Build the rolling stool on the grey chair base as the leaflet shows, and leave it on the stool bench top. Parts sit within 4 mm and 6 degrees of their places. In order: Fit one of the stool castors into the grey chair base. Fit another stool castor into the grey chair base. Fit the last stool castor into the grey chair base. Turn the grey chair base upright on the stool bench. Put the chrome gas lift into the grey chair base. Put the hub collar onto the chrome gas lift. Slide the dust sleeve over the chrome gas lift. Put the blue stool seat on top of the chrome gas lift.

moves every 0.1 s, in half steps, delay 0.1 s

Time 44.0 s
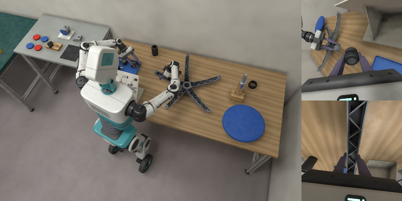C560 R478930557454586522457501410038e502854469 L431907572558570458418551473049e337829558

R504500500498506501500 L523492492475478508500
R504500498 L514494496485486506500
hold
hold
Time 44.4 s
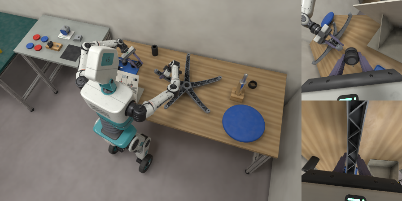C560 R478929558454586523456501410038e501854469 L435906570560567456421542456049e340829558

hold
L509494496488490503500
L518490492477480508500
L522492491473478509500
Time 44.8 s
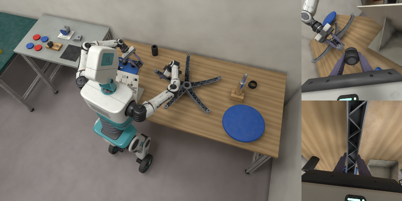C560 R478929558454586523456501410038e501854469 L436905570561565455423538449049e340829558

L523492492473476509500
L523492492473476509500
L522490491472478510500
L523492492472478510500
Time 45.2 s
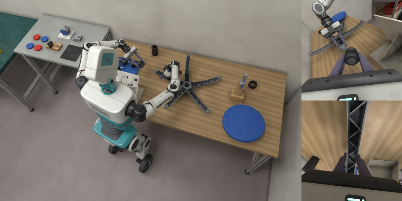C560 R478929558454586523456501410038e501854469 L441904568565560453431519430049e342830558

L523492492472478510500
L523492492472480510500
L524492494472480510500e509516501
L524492494472480510500
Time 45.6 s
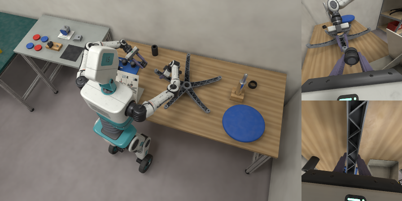C560 R478929558454586523456501410038e501854469 L447902566568554451445494417049e346832558

L522492495472480510500
L524490494472480510500
L524490494471480508500
L523492497471480508500
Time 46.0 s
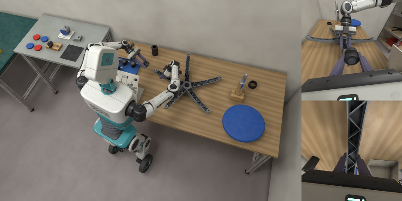C560 R478929558454586523456501410038e501853469 L451901565571550450457474413049e348833558

L523492497470482511500
L523492497470482511500
L523494497470482511500
L523494497470482511500
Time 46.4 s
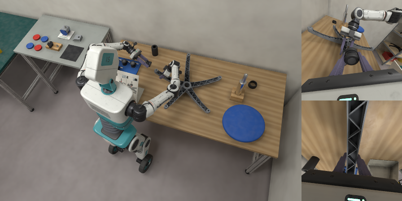C560 R478929558454586523456501410038e501853469 L456899565575544450473451417049e351835558

L524492494470484511500
L522492495469484509500
L520494496469484509500
L520494496470484511500
